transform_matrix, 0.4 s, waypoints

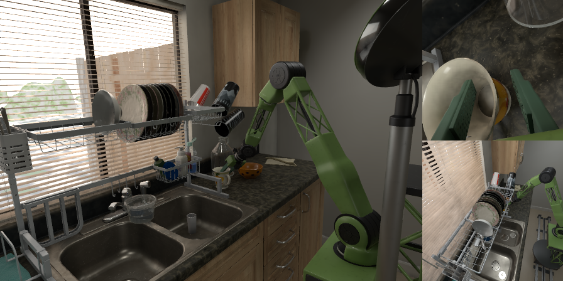R 838 -155 991, 69 5 -72, -20 -95 -26, 49. Base. Camera -156 1072 1507, 65 -73 -20, -75 -66 -3
matrix: 0.692 -0.198 0.695 0.838 -0.320 -0.946 0.048 -0.155 0.648 -0.256 -0.718 0.991; gripper: 0.049
base: 0.000 0.000 0.000

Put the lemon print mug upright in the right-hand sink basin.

matrix: 0.689 -0.202 0.696 0.836 -0.318 -0.947 0.039 -0.154 0.651 -0.249 -0.717 0.991; gripper: 0.009
base: 0.000 0.001 0.000
